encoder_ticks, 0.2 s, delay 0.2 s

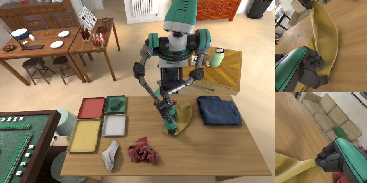R joints 83 28 -92 61 80 -34 6, 690 -101 130, 12 7 -99, 86 49 14, 0, tips 16 44 124, 22 48 124, 4 52 127, -13 47 122, -28 49 110. L joints 57 -9 -77 58 11 -87 95, 524 -97 17, 1 1 -100, -88 -47 -1, 32, tips 15 -22 125, 21 -70 125, 4 -69 125, -13 -70 122, -28 -70 109. Torso joints 288. Base. Camera 1069 -267 1108, -61 -8 -79, -1 100 -9
2996,2366,1003,2738,2962,1663,2117,0,16,44,124,22,48,124,4,52,127,-13,47,122,-28,49,110,2695,1950,1173,2711,2176,1053,3125,32,15,-22,125,21,-70,125,4,-69,125,-13,-70,122,-28,-70,109,288,0,0,2048

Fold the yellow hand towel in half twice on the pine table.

2996,2366,1003,2737,2963,1663,2115,0,18,65,115,20,38,120,5,42,122,-13,47,122,-28,49,110,2728,1953,1123,2699,2235,1069,3152,18,15,-30,125,21,-61,125,4,-61,125,-13,-62,122,-28,-62,109,287,0,0,2048
